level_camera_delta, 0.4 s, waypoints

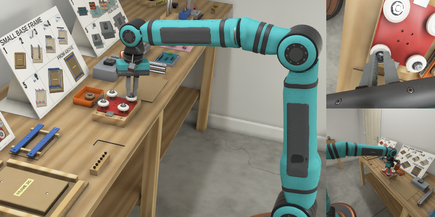R -50 867 1733, 0 100 0, -97 0 -22, 12. Camera 944, 3 47 88, 100 -7 0

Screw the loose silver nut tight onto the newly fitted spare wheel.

R500499500500627500488
